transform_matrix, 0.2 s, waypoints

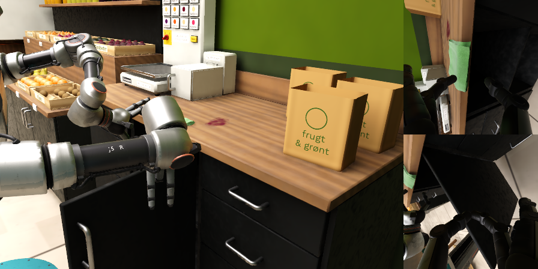R 459 -463 887, 15 59 -79, -20 -77 -61, 0, tips 0 -7 144, 23 91 138, 0 7 146, -23 92 138. L 549 -119 882, 89 17 -42, -42 -8 -91, 53, tips 0 36 145, 23 -102 129, 0 -35 147, -23 -102 129. Base. Camera 185 -1174 1264, 47 82 -34, 87 -49 2
right matrix: 0.969 -0.196 0.150 0.459 -0.247 -0.765 0.594 -0.463 -0.001 -0.613 -0.790 0.887; gripper: 0.000; thumb: 0.000 -0.007 0.144; index: 0.023 0.091 0.138; middle: 0.000 0.007 0.146; ring: -0.023 0.092 0.138
left matrix: 0.192 -0.417 0.888 0.549 -0.981 -0.082 0.174 -0.119 0.000 -0.905 -0.425 0.882; gripper: 0.053; thumb: 0.000 0.036 0.145; index: 0.023 -0.102 0.129; middle: 0.000 -0.035 0.147; ring: -0.023 -0.102 0.129
base: 0.000 0.000 0.000

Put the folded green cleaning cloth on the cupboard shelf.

right matrix: 0.969 -0.196 0.150 0.459 -0.247 -0.765 0.595 -0.464 -0.001 -0.613 -0.790 0.887; thumb: 0.000 -0.005 0.143; middle: 0.000 0.003 0.145; ring: -0.023 0.096 0.135
left matrix: 0.191 -0.418 0.888 0.567 -0.982 -0.081 0.173 -0.118 0.000 -0.905 -0.426 0.880; gripper: 0.054; thumb: 0.000 0.037 0.145; index: 0.023 -0.102 0.130
